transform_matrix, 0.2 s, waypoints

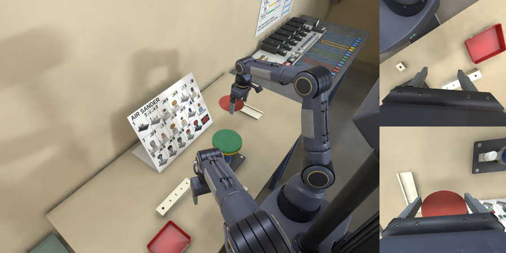R 494 -353 164, 1 0 -100, 1 100 0, 108. L 325 132 149, 0 0 -100, 57 82 0, 75. Base. Camera 89 508 969, 44 -54 -72, -77 -63 -1
right matrix: -1.000 0.015 0.005 0.494 0.015 1.000 -0.002 -0.353 -0.005 -0.002 -1.000 0.164; gripper: 0.108
left matrix: -0.824 0.566 -0.003 0.325 0.566 0.824 -0.001 0.132 0.002 -0.002 -1.000 0.149; gripper: 0.075
base: 0.000 0.000 0.000

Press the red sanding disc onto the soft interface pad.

right matrix: -1.000 0.014 0.000 0.470 0.014 1.000 0.002 -0.310 0.000 0.002 -1.000 0.186; gripper: 0.099
left matrix: -0.824 0.567 -0.002 0.324 0.567 0.824 -0.002 0.132 0.000 -0.002 -1.000 0.149
